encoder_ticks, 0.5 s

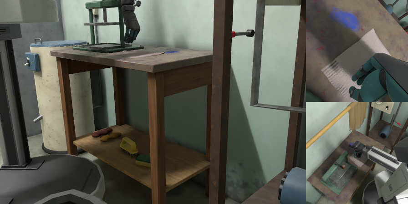R joints -41 80 27 -6 -82 86, 425 338 869, -39 33 -86, 60 -61 -51, 12, tips 15 34 122, 21 61 122, 4 61 123, -12 62 120, -28 64 108. Torso joints 687. Camera 605 -1204 978, -4 96 -28, 100 4 -3
1583,2957,27,1976,1118,3028,12,15,34,122,21,61,122,4,61,123,-12,62,120,-28,64,108,687

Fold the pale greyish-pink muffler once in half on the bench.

1595,2970,16,1846,995,2943,12,15,34,122,21,61,123,4,61,123,-12,62,120,-28,64,108,687
